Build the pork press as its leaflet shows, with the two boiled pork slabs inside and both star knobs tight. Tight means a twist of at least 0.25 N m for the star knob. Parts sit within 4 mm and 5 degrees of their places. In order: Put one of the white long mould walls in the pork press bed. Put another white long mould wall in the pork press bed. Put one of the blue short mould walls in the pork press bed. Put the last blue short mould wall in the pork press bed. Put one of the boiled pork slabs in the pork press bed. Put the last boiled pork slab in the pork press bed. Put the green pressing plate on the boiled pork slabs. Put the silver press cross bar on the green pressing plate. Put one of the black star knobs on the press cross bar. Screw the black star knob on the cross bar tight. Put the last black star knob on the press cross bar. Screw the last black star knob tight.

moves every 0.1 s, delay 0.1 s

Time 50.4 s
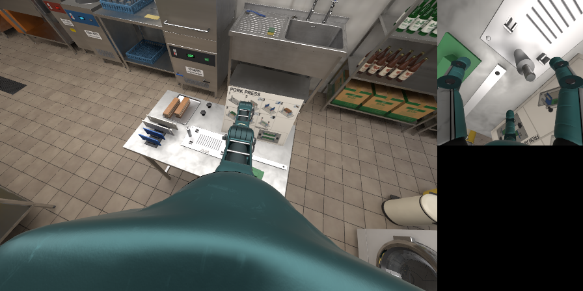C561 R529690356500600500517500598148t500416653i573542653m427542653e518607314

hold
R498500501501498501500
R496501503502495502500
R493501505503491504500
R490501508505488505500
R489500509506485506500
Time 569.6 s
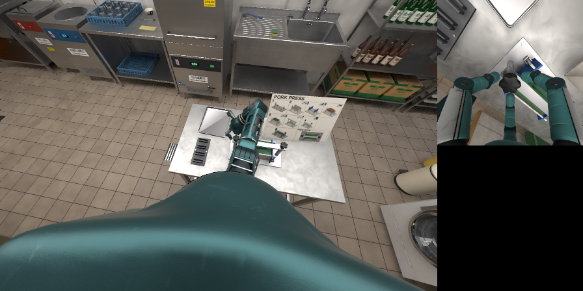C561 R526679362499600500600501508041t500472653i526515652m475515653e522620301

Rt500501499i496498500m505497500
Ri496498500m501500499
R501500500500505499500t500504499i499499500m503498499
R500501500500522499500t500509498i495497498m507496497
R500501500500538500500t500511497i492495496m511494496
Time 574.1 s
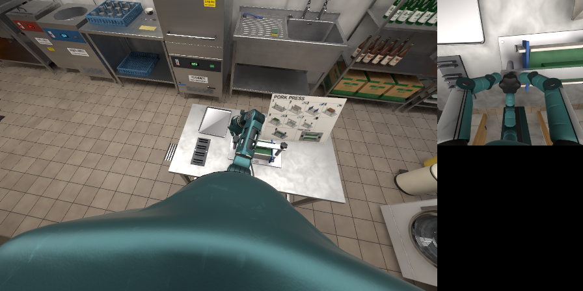C561 R526679362499600500571501429038t500474653i523513653m474515653e517631288

Rt500504498i494496497m507496497
Rt500512495i485491492m516491493
Rt500515493i481489489m520488491
Rt500517493i479488489m521488490
Ri480488489
Rt500518492i478487487m524486488
Rt500520491i475485485m526484486
Rt500522489i473484483m529483484
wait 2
R499499499500502500500
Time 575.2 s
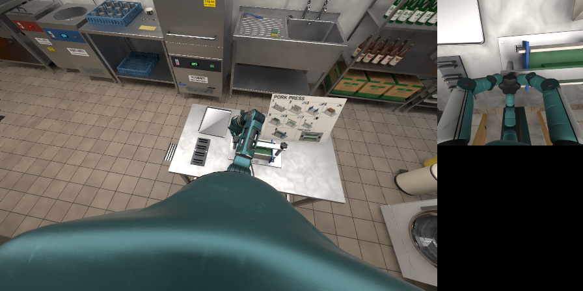C561 R526679362499600500571500429033t500476651i520511652m476514652e517631288

R499499499500503500500
R499499499500503500500
hold
hold
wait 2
R499499499500503500500
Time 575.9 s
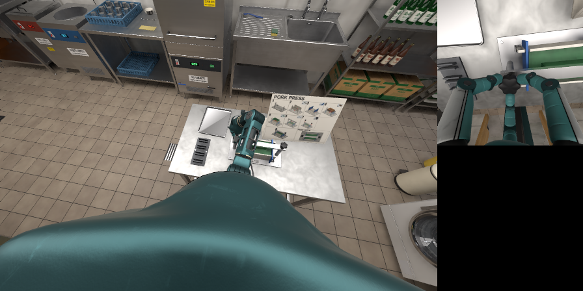C561 R526679362499600500569500428034t500476651i520512652m476514652e516632288

R499499499500504500500
hold
R499499499500502500500
hold
Rm529482483
hold
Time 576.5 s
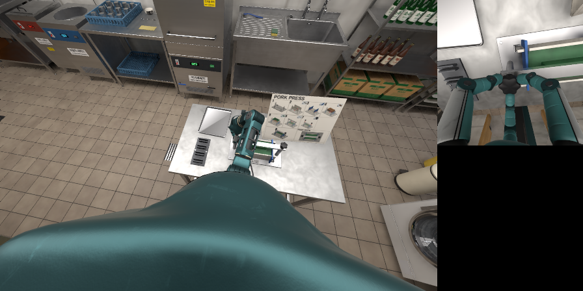C561 R526679362499600500567500425033t500476651i520512652m476514652e516632287

hold
R499500499500503500500
R499500499500505500500m529482483
Rm529482483
Rm529482483
Rt500521490m529482483
Rm529482483
Rm529482483
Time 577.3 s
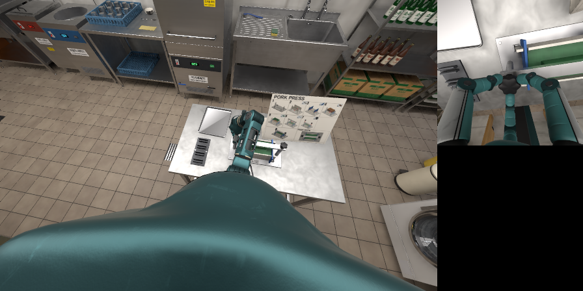C561 R526679362499600500564500423033t500476651i520512652m476514652e516632287

Rm529482483
Rm529482483
Rm529482483
Rm529482483
R498500499500503500500m529482483
R498500499500505500500m529482483
Rm529481483
R498500499500503500500i473484483m529481483
Rm529481483
Rm529481483
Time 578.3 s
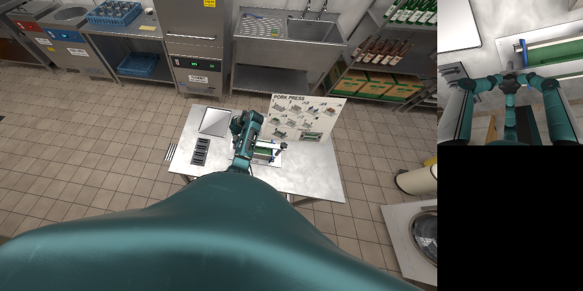C561 R526679362499600500561500421033t500476651i520512652m476514652e516632287

Rm529481483
Rm529481483
Rm529481483
Rm529481483
R499500500500500500500m529481483
Rm529481483
Rm529481483
Rm529481483
Rt500517492i477486486m525484486
Rt500507497i490494495m511493495
Rt500499500i500500501m500500501
Rt500499500i501501500m499500500
R499500499t500498500i501501500m499501500
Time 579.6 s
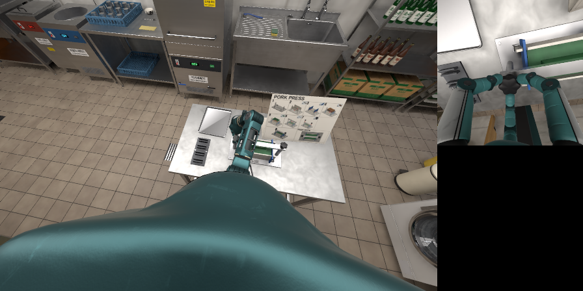C561 R526679362499600500562500422036t500475651i521512652m474515652e516632287

Rt500498500i501501499m499501499
Rt500495500i503502500m497502500
Rt500489500i512507499m492505500
Rt500484501i517510500m487507501
Rt500481501i518510500m484509500
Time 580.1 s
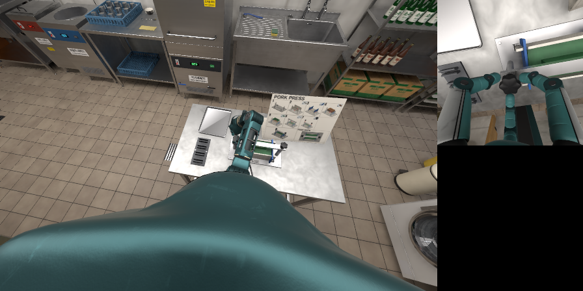C561 R526679362499600500561500421051t500467652i528516652m469518652e516632287

Rt500481501i516510500m483510500
Rt500481500i515509500m483510500
Rt500482500i516509500m483510500
Rt500482500i516509500m483510500
Rt500484500i517510500m484509500
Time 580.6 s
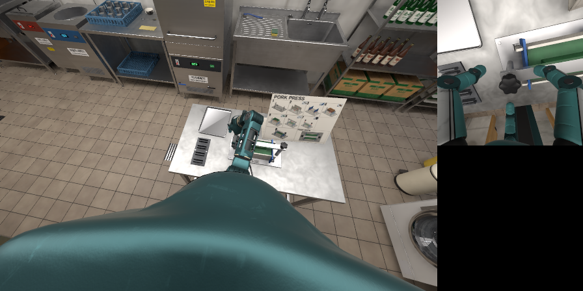C561 R526679362499600500561500421109t500438653i553531653m444532653e516632287

Rt500480500i516509500m485509500
Rt500489500i512507499
Rt500492500i507504500
Rt500496499
Rt500498499
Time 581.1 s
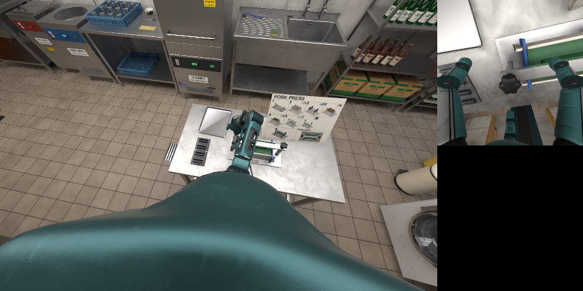C561 R526679362499600500561500421148t500417653i573542652m427542653e516632287

hold
Rt500501500
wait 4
R500499500
R500493500500501500500
R499485500
R499473500
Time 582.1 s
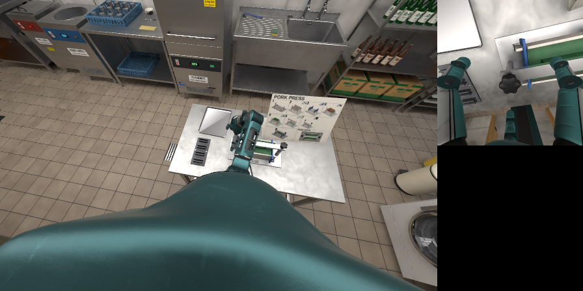C561 R526678362499600500561500421148t500416652i573542653m427542653e516632287

R499464500
R497459499
R493460497
R482469493
R470478489
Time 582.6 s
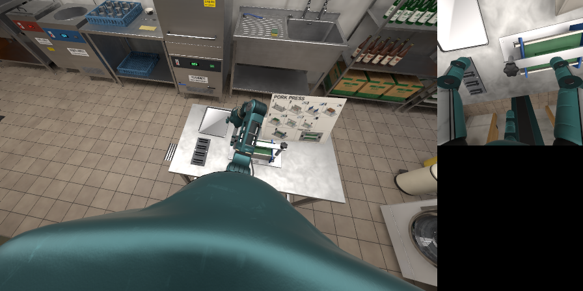C561 R524659361500600500561500421148t500416652i573542653m427542653e516630290

R462486486
R461488486
R461490486
R462491485
R462492485
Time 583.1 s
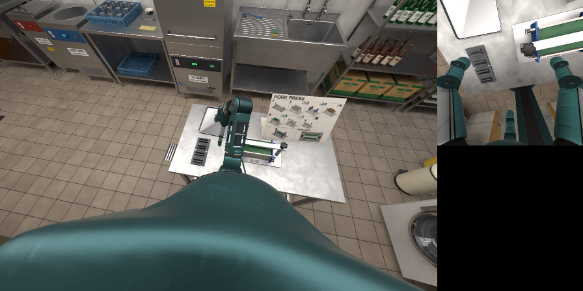C561 R505652354500600500561500421148t500416652i573542653m427542653e507634287

R463491486
R468492488
R477493490
R487496494
hold
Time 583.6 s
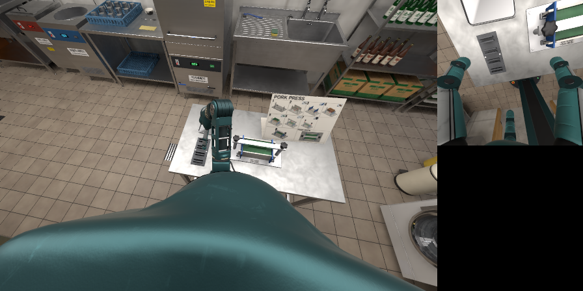C561 R490648348500600500561500420148t500416652i573542653m427542653e501635285

hold
hold
R500500500
hold
hold
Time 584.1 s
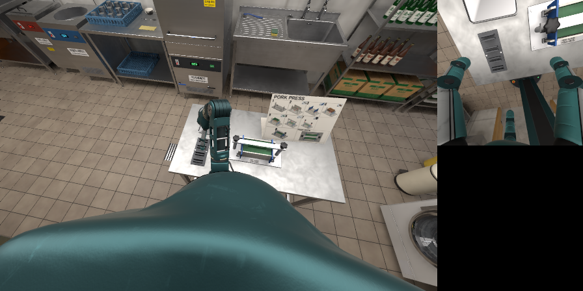C561 R489648348499600500561500421148t500416652i573542653m427542653e501635285

hold
hold
hold
hold
hold
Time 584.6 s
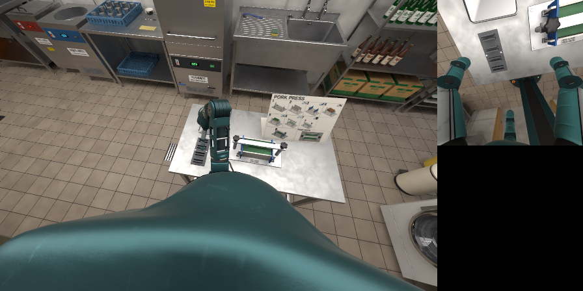C561 R489648348499600500561500421148t500416652i573542653m427542653e501635285

hold
hold
hold
hold
hold
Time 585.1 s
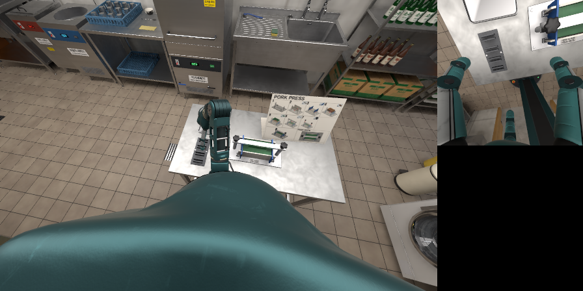C561 R489648348499600500561500421148t500416652i573542653m427542653e501635285

done
